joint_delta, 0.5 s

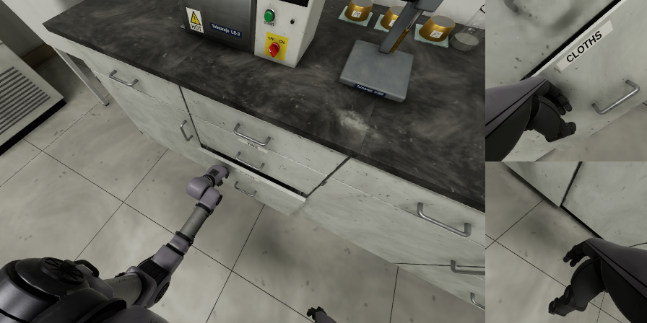R joints -46 -1 131 0 -74 0, 126 -269 386, -43 0 -90, 90 -1 -43, 78, tips 15 0 125, 25 93 126, 5 93 125, -11 40 66, -27 38 59. L joints -6 1 89 0 -38 0, 464 277 329, 14 1 -99, -99 0 -14, 22, tips 15 -29 124, 22 -65 126, 5 -66 126, -11 -40 66, -27 -38 60. Torso joints 100. Base. Head 29 63. Camera 213 30 1193, 40 22 -89, 48 -88 0

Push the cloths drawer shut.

R500500500500500500501t500500500i500501500m500500500r500500500l500500500 L527501484502492497503t500501500i500499500m500494501r500500500l500500500 B500500500
